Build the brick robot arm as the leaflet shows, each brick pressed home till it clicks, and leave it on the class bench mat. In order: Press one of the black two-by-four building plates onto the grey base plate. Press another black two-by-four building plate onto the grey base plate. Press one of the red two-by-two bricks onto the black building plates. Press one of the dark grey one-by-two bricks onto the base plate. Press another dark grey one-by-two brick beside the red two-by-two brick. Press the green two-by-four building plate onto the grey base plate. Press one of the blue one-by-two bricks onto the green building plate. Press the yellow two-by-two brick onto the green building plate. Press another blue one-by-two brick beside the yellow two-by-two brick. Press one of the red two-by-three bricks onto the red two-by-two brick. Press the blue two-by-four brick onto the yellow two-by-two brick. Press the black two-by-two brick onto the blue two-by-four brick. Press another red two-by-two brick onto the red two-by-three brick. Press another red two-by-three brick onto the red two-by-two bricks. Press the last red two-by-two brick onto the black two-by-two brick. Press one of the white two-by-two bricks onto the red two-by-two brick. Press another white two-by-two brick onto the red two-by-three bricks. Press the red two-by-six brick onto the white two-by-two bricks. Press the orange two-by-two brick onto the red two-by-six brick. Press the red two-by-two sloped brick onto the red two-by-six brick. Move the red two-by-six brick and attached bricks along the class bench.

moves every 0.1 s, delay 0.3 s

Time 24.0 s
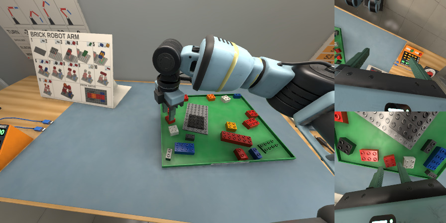C545 R504582323500600500549500413039e576535299 L412513262500600500400500491110e386479193 E495545

R504503500
R504505501
R502506501
R500510501
R500513500
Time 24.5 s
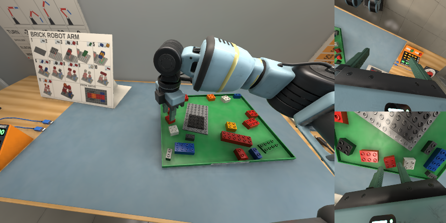C545 R505582323500600500550500413039e577535299 L412513262500600500400500491110e386479193 E495545

R500511500
R500506500500500500461e500499500
hold
hold
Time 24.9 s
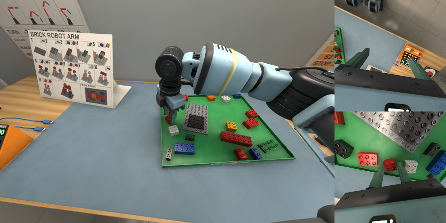C545 R505587324500600500550500413039e578538299 L412513262500600500400500491110e386479193 E495545

hold
R500499500
R502492500500498500500
R505484499500495500500
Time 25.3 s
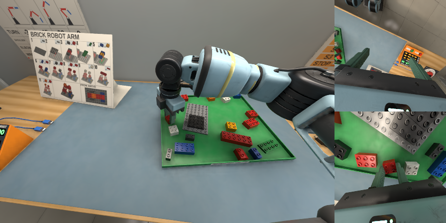C545 R505588324500600500550500413031e578537299 L412513262500600500400500491110e386479193 E495545

R517476498500486500500
R531472497500474500500
R543480498500465500500
R548493499500461500500e542500488
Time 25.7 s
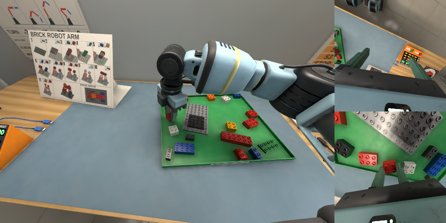C545 R508582323500600500558500419030e581534299 L412513262500600499400500491110e386479193 E495545

R543502499499464499500e536502488
R533505498499472499500
R518509496500484499500
R507512495500494500500
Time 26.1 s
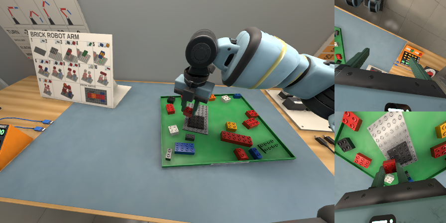C545 R527576323500600500592501460030e598533294 L412513262500600499400500491110e386479193 E495545

R501509497
R500506499
R500504500
hold
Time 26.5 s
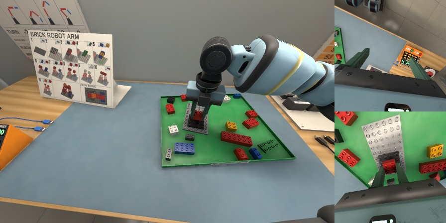C545 R532581321500600500597500474030e603536292 L412513262500600500400500491110e386479193 E495545

R500501500
hold
hold
hold
R499502500
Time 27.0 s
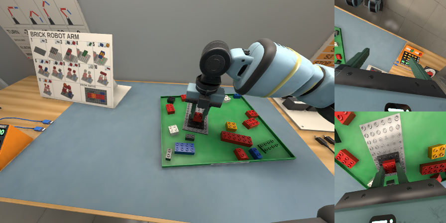C545 R532582321500600500597500474030e603537292 L412513262500600500400500491110e386479193 E495545

R498504499500499500500
R498504498
R499504498
R500503498
R501502499
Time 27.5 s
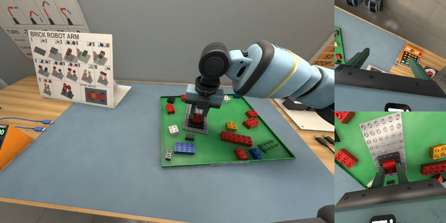C545 R532583320500600500597500475030e602537292 L412513262500600499400500491110e386479193 E495545

R500502500
R499503500
R499507500
R500512500
R500514500
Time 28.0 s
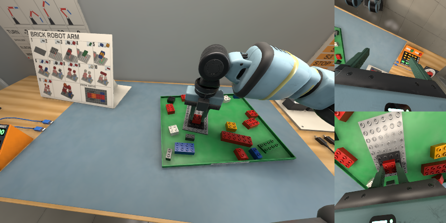C545 R531584320500600500597500475030e602538292 L412513262500600500400500491110e386479193 E495545

hold
R500510500
R500505500
R500504500
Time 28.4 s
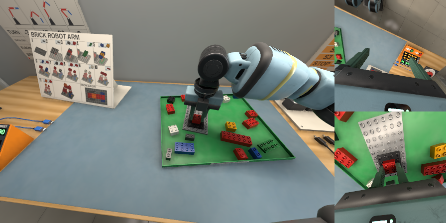C545 R531584320500600501597500475031e602538292 L412513262500600500400500491110e386479194 E495545

hold
hold
R500501500
R500498500
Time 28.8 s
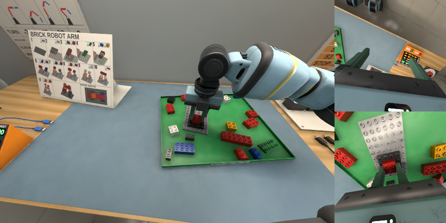C545 R531584320500600500597500475030e602538292 L412513262500600500400500491110e386479193 E495545

R501497501
R501498501500501500500
R500501500
R500503500
R500503500
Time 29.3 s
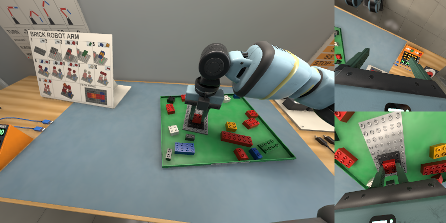C545 R532583320500600500597500474030e603538292 L412513262500600500400500491110e386479193 E495545

R501502499
R500501499
R498501500
R499501501
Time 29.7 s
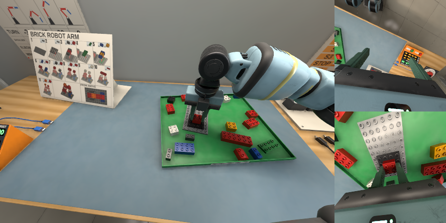C545 R532584320500600500597500474030e603538292 L412513262500600500400500491110e386479193 E495545

R501502502
R501507501e502500499
R500511500
R500512500
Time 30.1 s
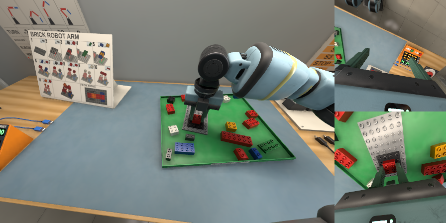C545 R532584320500600500597500474030e603538292 L412513262500600500400500491110e386479193 E495545

hold
R500506500
R501501499
R500500499
hold
